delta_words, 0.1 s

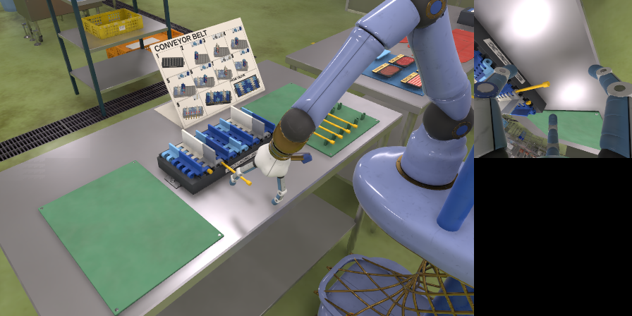R 56 657 729, -29 91 31, -31 21 -93, 124, tips 0 -70 147, 60 35 147, -61 35 148. Base. Camera 725, 0 62 78, 100 0 0

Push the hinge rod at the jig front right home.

R down 5 tipaway 0 close 1t500500499i498498499m502499499 B500500500
